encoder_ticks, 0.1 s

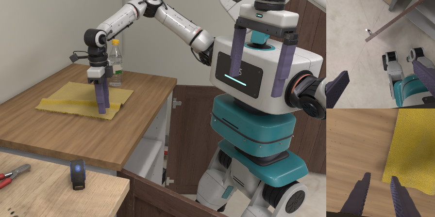R joints -44 135 32 93 -53 73 -117, 464 -327 955, -8 6 -99, -62 -78 0, 40. L joints 148 46 -96 101 139 -115 65, 299 214 1231, 0 0 -100, 0 -100 0, 128. Torso joints 330. Camera 872 730 1492, -48 -76 -43, -86 51 6
1546,3588,2413,3101,1449,2875,712,40,3728,2568,961,3198,3632,737,2787,128,330

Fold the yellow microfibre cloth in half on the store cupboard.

1549,3576,2404,3121,1439,2861,718,40,3727,2567,961,3198,3632,738,2788,128,330
